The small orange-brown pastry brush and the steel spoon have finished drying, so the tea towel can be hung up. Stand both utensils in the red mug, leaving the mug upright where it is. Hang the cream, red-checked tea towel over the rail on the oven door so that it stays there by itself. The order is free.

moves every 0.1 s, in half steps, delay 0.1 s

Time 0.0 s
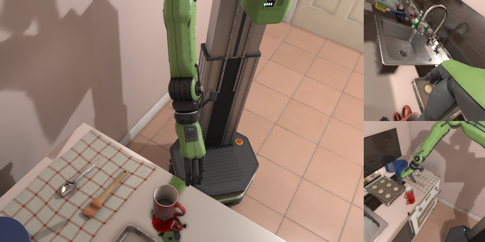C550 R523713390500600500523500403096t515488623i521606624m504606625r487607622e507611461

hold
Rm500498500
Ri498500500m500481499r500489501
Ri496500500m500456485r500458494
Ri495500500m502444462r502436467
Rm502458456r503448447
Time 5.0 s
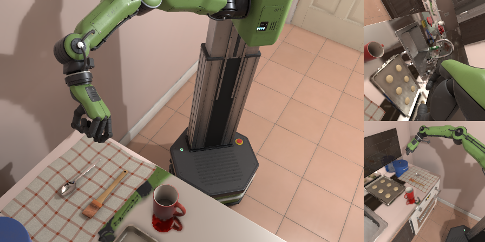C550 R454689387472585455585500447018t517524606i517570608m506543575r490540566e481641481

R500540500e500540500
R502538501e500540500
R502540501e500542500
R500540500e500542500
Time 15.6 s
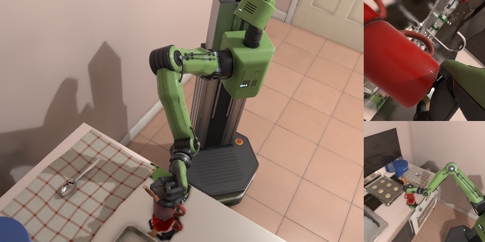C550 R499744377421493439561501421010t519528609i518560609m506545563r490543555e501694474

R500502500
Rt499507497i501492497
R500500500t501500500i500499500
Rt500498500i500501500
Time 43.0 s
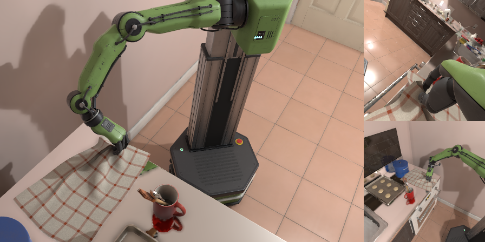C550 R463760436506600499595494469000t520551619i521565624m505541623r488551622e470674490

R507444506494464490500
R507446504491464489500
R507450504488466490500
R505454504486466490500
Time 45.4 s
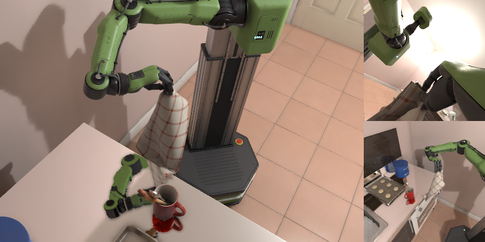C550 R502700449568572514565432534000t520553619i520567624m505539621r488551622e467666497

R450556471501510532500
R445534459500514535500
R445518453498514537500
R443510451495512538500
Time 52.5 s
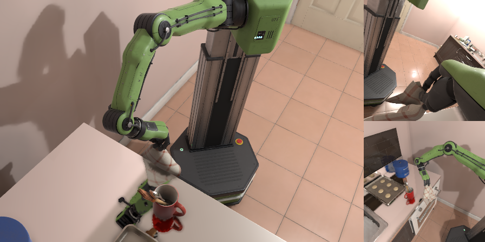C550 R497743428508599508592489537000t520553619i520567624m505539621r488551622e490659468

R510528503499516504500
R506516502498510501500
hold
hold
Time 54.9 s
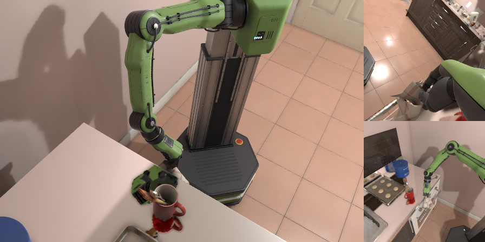C550 R508769429492600497599507487000t520553619i520567624m505539621r488551622e483662474

hold
hold
hold
hold
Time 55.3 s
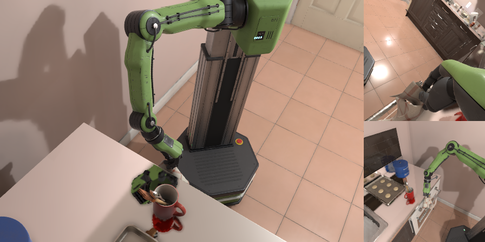C550 R508769429493600497599507487000t520553619i520567624m505539621r488551622e482662474

hold
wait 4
R499502504497506497500
R498506508491512493500
R497510512486518490500
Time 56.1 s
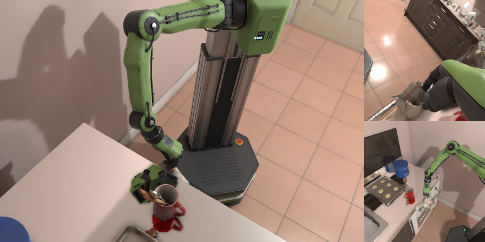C550 R508769429494600495599505484000t520553619i520567624m505539621r488551622e482662475

R500514515485524487500
R502516513485524487500
R503514511486522490500
R504514509486524490500
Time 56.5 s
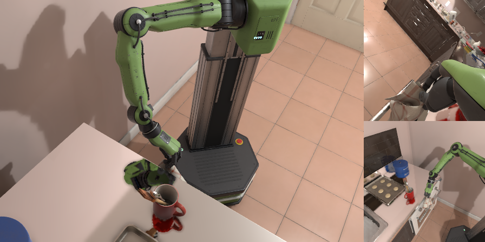C550 R508772432501599485595494468000t520553619i520567624m505539621r488551622e472669486

R504516509487526488500
R504518507489524488500
R502518507490524491500
R503518505490524493500
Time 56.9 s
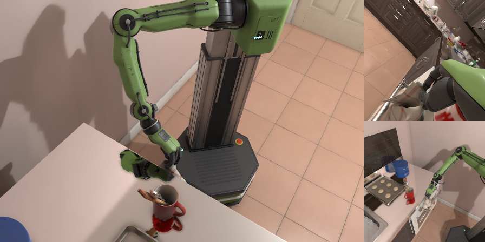C550 R509776433505597476586483452000t520553619i520567624m505539621r488551622e466679499

R505518505490524491500
R502520507492526491500
R502522507493528494500
R502522507495526495500
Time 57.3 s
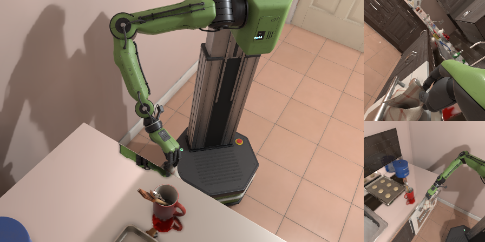C550 R510780434505595468575475438000t520553619i520567624m505539621r488551622e463691510

R502522507495526495500
R504522507495526496500
R506520508497524497500
R505512505
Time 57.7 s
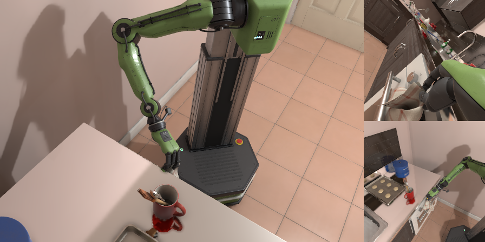C550 R510784435502593465560471426000t520553619i520567624m505539621r488551622e464704521

R502506501500504500500
R501500498
hold
hold
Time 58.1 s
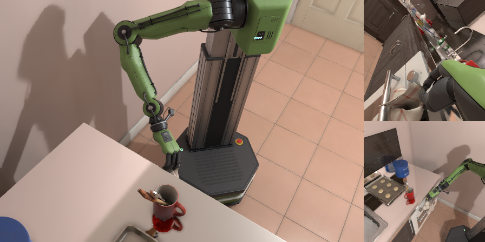C550 R510786436501593464557470424000t520553619i520567624m505539621r488551622e465708524

R506506508500508500500
R512518518502518501500
R520524533506524502500
R529528546508524500500
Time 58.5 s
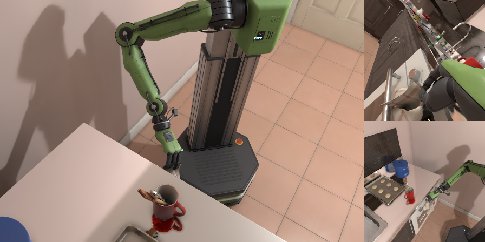C550 R512788438498594466550471418000t520553619i520567624m505539621r488551622e466712527

R532534555511524499500
R532540557511524497500
R530548556512524493500
R530556554513524489500
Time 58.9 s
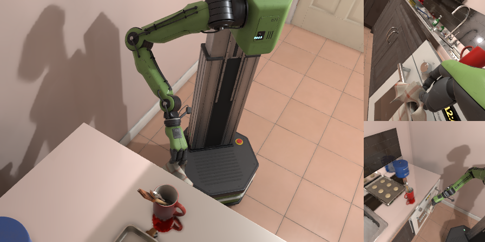C550 R518797450494596474534478409000t520553619i520567624m505539621r488551622e473725539

R526566549513524489500
R521574543513524489500
R515580533512522493500
R510586522512518495500
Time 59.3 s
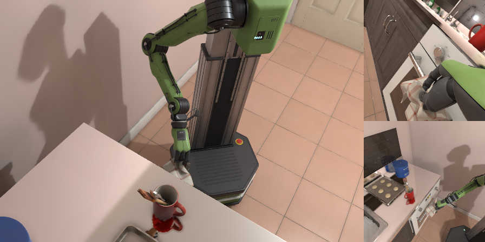C550 R524812460498599484516485402000t520553619i520567624m505539621r488551622e489740552

R504588507511516499500
R498586493510512501500
R491582481509510505500
R485576471509506507500
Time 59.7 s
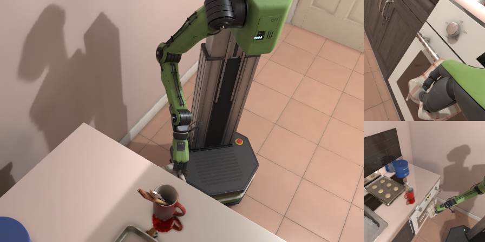C550 R524831461497600492505492400000t520553619i520567624m505539621r488551622e503750553

R482562468507504506500
R483544470503502505500
R489524480501502504500
R494508492501500502500
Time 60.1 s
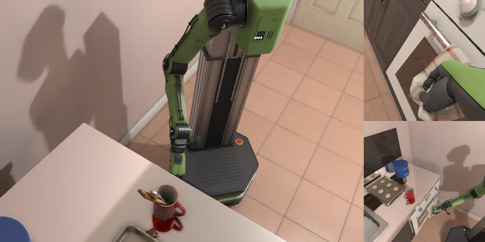C550 R521843455493600496502496400000t520553619i520567624m505539621r488551622e511757543

hold
R498498499500500500500
hold
hold
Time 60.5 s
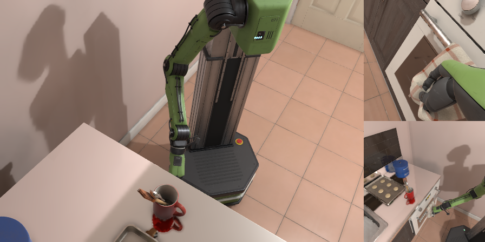C550 R520843454492600497502497400000t520553619i520567624m505539621r488551622e512757542

hold
hold
hold
hold
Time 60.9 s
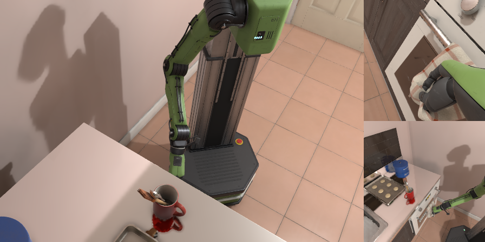C550 R520843454492600496502497400000t520553619i520567624m505539621r488551622e511757542

hold
hold
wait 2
Rt498506496i500490497m499506502r499505501
Rt496482504i501504500m499521505r499515501
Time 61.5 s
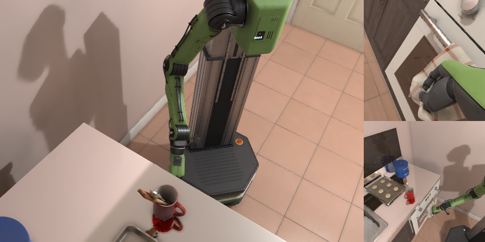C550 R520843454492600496502497400000t520553619i520567624m505539621r488551622e511757542

Rt495462506i501515501m499540506r500526500
Rt496459506i501518501m499542504r500528499
Rt497466502m500529500r501518499
Rt499486500i500505500m500512499r500510499
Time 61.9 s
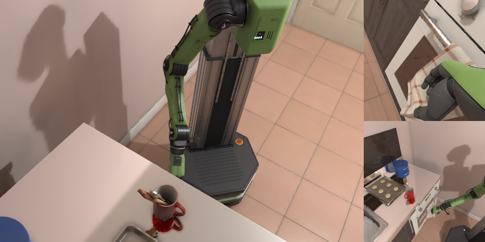C550 R520843454492600496502497400048t515517625i521582625m504579626r487579622e511757542

Rm500502499
Rt500501500
Rm500499500
hold
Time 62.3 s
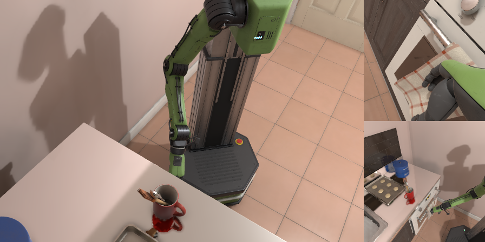C550 R520843454492600496502497400060t515509625i521584625m504584625r487585622e511757542

hold
R509494513501500498500t500495500i500505500m500505500r500505500
R516486525501500496500
R522474540502498494500
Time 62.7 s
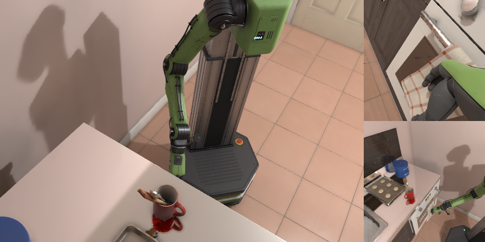C550 R521842456493600497502497400064t515507625i521587625m504587625r487587622e511757543

R523464544500498494500
R518446540499496496500
R512430530498494499500
R509418521496490501500
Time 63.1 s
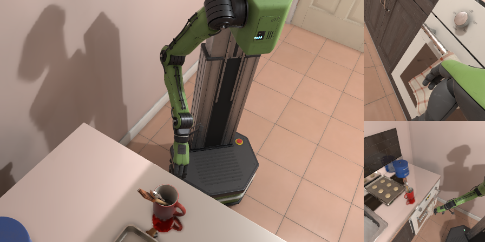C550 R525834463496600497504497400069t515505624i521589625m504589625r487590622e508753552

R506412516493488502500
R510412515495486503500
R515420515496488501500
R515440515498490499500
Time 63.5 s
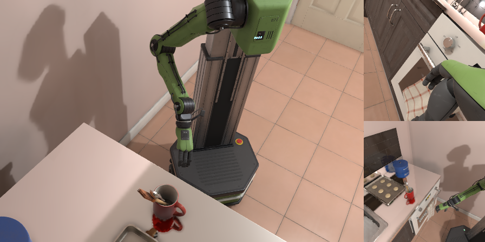C550 R527814467495600492514493401069t515505624i521589625m504589625r487590622e496744558

R513460512498492499500
R509478507
hold
hold
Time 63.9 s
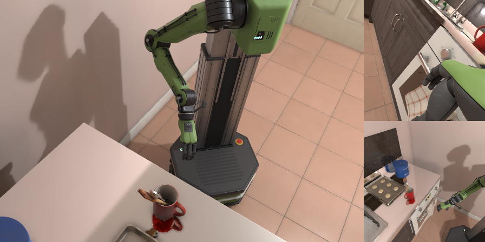C550 R529806469496599491518491402069t515505624i521589625m504589625r487590622e491739559

hold
hold
hold
hold
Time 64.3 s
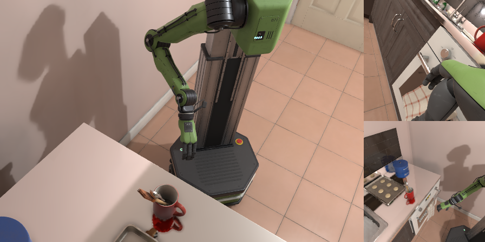C550 R529806469496599491518492402069t515505624i521589625m504589625r487590622e491739559

hold
R500500500
hold
hold
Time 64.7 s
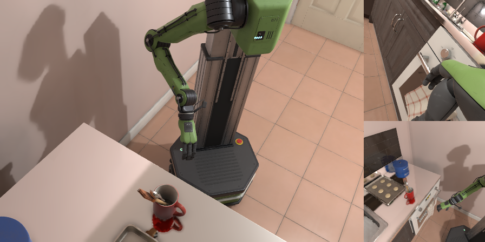C550 R529806469496599491518492402069t515505624i521589625m504589625r487590622e491739559

hold
hold
hold
hold
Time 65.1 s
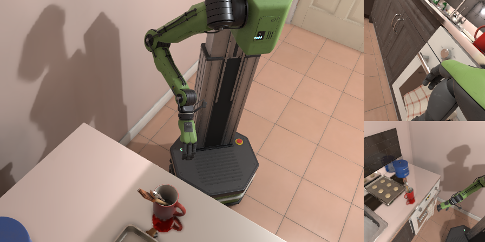C550 R529806469496599491518492402069t515505624i521589625m504589625r487590622e491739559

hold
hold
hold
hold
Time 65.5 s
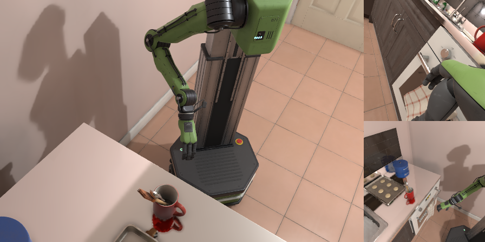C550 R529806469496599491518492402069t515505624i521589625m504589625r487590622e491739559

hold
hold
hold
hold
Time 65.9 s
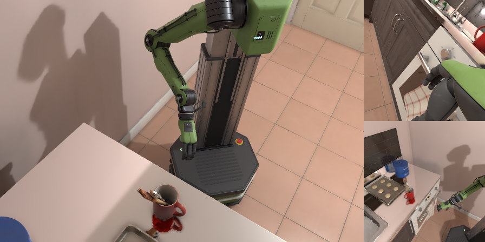C550 R529806469496599491518492402069t515505624i521589625m504589625r487590622e491739559

done
